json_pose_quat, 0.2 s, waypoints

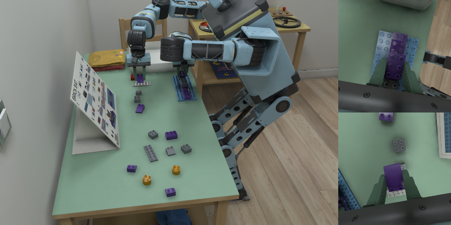R 540 21 108, 0 0 -100, 100 -1 0, 31. L 312 -88 54, 1 -31 -95, -100 1 -1, 31. Base. Camera 559 1457 893, -9 -81 -57, -99 12 -1
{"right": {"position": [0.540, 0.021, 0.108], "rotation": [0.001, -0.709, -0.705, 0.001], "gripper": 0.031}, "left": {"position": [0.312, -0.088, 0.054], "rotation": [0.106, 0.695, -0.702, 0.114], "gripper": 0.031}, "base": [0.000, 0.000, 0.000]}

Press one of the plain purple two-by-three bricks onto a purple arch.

{"right": {"position": [0.540, 0.022, 0.109], "gripper": 0.000}, "left": {"gripper": 0.000}}
